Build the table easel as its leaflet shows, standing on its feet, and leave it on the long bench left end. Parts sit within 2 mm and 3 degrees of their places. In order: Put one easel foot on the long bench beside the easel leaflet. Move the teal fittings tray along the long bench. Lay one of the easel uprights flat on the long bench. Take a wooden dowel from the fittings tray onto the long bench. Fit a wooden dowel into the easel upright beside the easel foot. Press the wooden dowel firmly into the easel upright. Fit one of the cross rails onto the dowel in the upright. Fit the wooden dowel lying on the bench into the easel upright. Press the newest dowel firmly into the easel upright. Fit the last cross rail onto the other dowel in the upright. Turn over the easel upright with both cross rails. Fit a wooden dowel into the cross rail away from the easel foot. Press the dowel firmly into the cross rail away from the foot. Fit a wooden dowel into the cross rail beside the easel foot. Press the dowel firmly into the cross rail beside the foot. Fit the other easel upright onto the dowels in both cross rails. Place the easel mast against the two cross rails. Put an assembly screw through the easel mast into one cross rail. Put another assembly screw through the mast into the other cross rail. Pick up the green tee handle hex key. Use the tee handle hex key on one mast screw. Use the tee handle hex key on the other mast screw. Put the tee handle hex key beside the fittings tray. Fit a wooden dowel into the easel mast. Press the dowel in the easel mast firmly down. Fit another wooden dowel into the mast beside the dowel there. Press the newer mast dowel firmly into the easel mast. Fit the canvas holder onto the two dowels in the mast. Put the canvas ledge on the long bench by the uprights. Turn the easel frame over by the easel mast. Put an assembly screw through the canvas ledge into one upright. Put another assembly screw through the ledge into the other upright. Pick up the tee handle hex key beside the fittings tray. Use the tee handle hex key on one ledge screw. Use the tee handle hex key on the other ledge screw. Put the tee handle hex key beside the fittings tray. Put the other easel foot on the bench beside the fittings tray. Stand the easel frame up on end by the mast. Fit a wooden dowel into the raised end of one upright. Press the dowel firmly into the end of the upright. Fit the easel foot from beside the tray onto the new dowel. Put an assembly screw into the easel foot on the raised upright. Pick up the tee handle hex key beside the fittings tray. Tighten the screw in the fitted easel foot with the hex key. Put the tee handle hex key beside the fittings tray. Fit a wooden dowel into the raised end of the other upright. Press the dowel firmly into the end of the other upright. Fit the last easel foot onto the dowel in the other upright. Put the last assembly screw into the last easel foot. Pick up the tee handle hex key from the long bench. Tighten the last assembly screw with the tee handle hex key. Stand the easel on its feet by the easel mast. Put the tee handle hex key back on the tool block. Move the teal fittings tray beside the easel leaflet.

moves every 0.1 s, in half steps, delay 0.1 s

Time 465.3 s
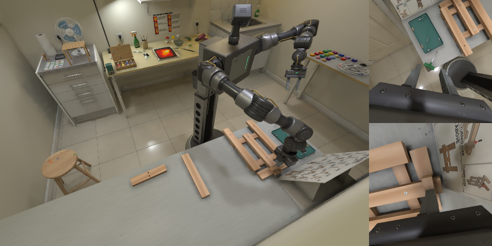C546 R634723373500600500537500407000e582626393 L683672490498591458405511528046e718601570

R498476502 L498500502
hold
R500496498
R500500498
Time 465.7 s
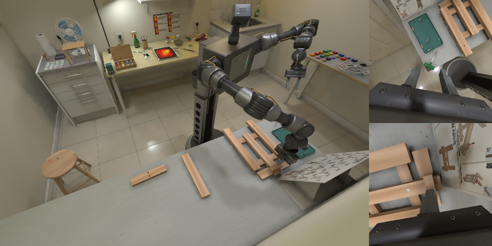C546 R634719374500600500537500407000e581623393 L683672490498591458405511528046e718601569

hold
hold
R500508500
R500516500
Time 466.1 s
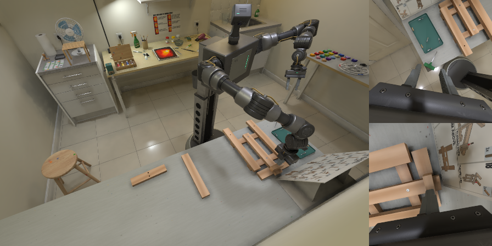C546 R634719374501600500537500407000e581623393 L683672490498591458405511529046e718601569

R500524500
R502528500
R500526500
R500520500
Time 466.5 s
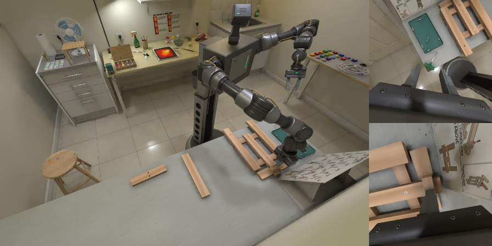C546 R634724373500600500537500407000e582626393 L683672490498591458405511529046e718601569

R500518500
R500526500
R500532500
R500536500
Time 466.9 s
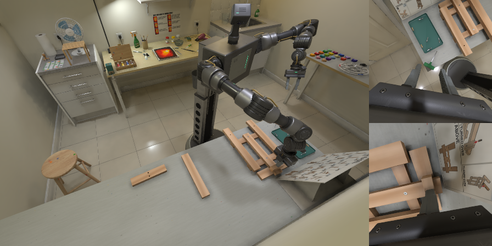C546 R634724373501600499537499407000e583627394 L683672491498591458405511529046e718601569

R500542500 L503502494
R500546500
R500550500
R500552500
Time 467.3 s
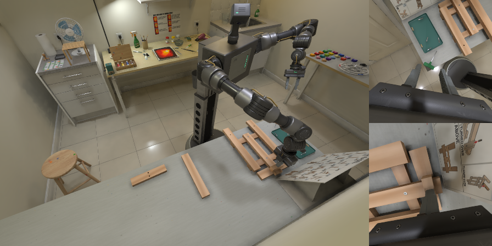C546 R634724373501600499537499407000e583628394 L682672491498590457405511529046e718601569

hold
R500550502
R500544502
R500536502
R500522502
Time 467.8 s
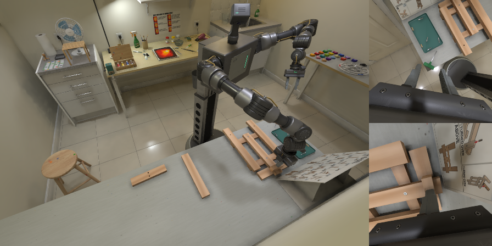C546 R634724373501600499537499407000e583628394 L682672491498590457405511528046e718601569

R500506500
R500490502
R498476502
R498470502
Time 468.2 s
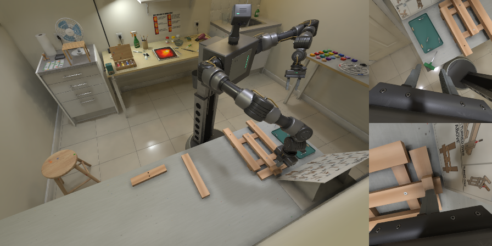C546 R634724374500600500537500407000e582627394 L683672490498591458405511528046e718601570

R498476502
R498488502
R500496498
hold
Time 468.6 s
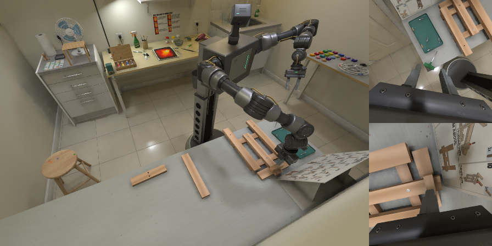C546 R634719374500600500537500407000e581623393 L683672490498591458405511528046e718601570

hold
hold
R494472499500502500540
R483450495500508500540
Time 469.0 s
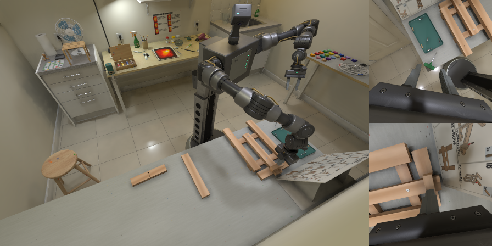C546 R634719374500600500537500407000e581623393 L683672490498591458405511529046e718601569

R443456490500522500540
R402486489502534500540 L498500500
R377506486502544500540
R370514487502546500534
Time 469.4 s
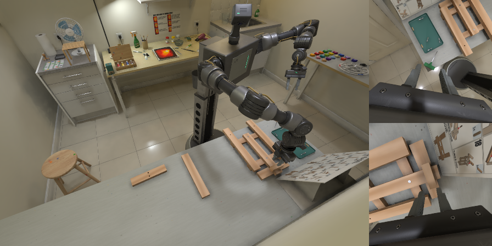C546 R621712372500600500521500402045e563618384 L683672490498591458405511529046e718601569

R374514488502546500500
R376512488500546500500
R378512486500546500500e387504486
R377512486502546502500
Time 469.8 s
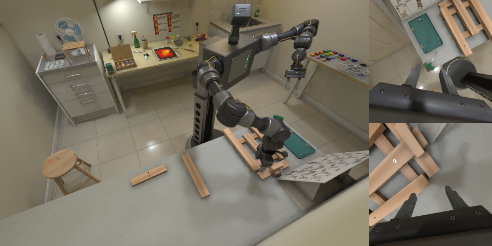C546 R599715369501600500493500400072e544619379 L683672490498591458405511529046e718601569

R375512484502546502500
R375510484500546500500
R372514487500546500500
R374516490502546500500
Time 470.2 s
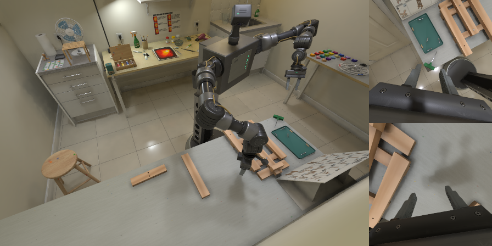C546 R571717366501600500458500409072e515621379 L683672490498591458405511529046e718601569

R374518490502546500500
R374518488500546500500
R375514486500546502500e404504536
R375512484500546502500
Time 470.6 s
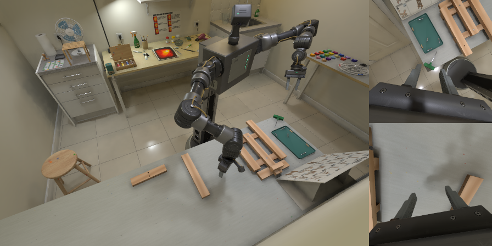C546 R546721363501600500431501427072e493624385 L683672490498591458405511529046e718601569

R381508485500544500500
R386512488500542500500
R404524489500536500500
R428540491500528502500
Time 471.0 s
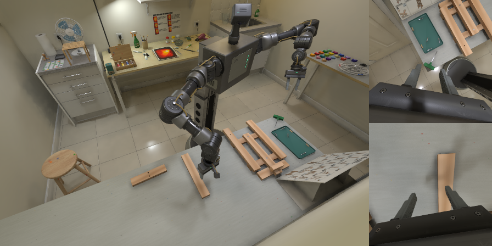C546 R525722360501600501415501448072e481625391 L683672490498591458405511529046e718601569

R456548494500516502500
R480542496
R494526501500502500500
R498510502
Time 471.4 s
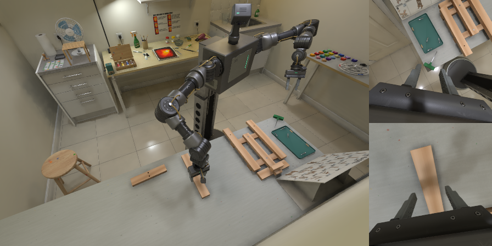C546 R515731359500600501408500460072e478628394 L683672490498591458405511529046e718601569

hold
hold
hold
hold
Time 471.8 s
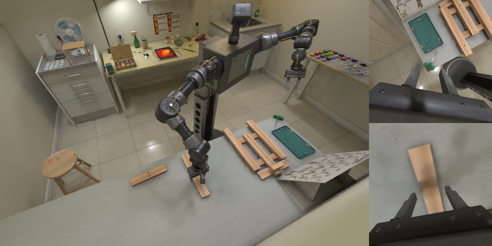C546 R514732359500600501408501460072e477628394 L683672490498591458405511529046e718601569

R502500500
R502500500
R502500498
hold
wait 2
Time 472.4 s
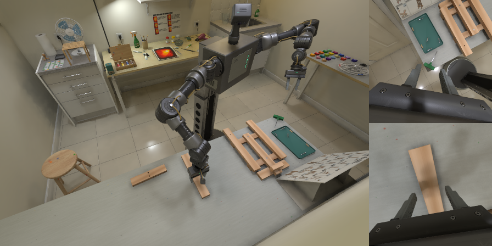C546 R515732359500600501408501460072e478628393 L683672490498591458405511529046e718601569

R499514504
R499528504
R499536504
R502536502500498500500
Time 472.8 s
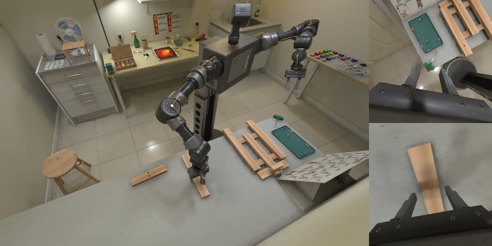C546 R515736359500600501408501460072e479629392 L683672490498591458405511529046e718601569

R500530502
R500520502
R502508502
hold
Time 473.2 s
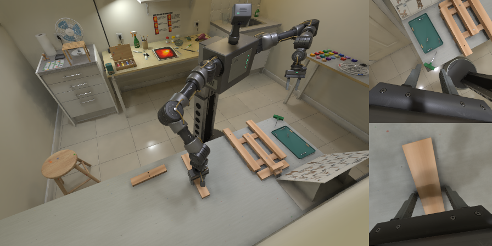C546 R515741360500600501409500459072e481631392 L683672490498591458405511529046e718601569

hold
hold
R500500500500500500460 L500500500500500500494
R500500500500500500460
R500500500500500500460
